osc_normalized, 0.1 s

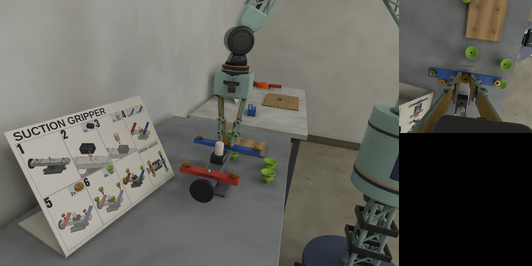R 308 -656 123, 0 0 -100, 1 100 0, 26. Base. Camera 1179 -485 500, -88 -28 -38, -33 94 6

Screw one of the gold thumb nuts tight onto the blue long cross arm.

[0.001, -0.006, 0.000, 0.000, -0.001, -0.012, 0.57, 0.000, 0.000, 0.000]
